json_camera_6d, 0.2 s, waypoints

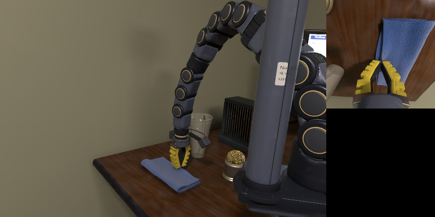R 52 171 852, -4 96 28, -81 14 -57, 0. Camera 429, 3 -96 -28
{"arm": {"position": [0.052, 0.171, 0.852], "rotation": [0.587, 0.247, -0.771, -0.809, 0.138, -0.572], "gripper": 0.000}}

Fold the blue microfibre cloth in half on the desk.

{"arm": {"position": [0.053, 0.171, 0.853], "rotation": [0.588, 0.247, -0.771, -0.808, 0.140, -0.572], "gripper": 0.000}}
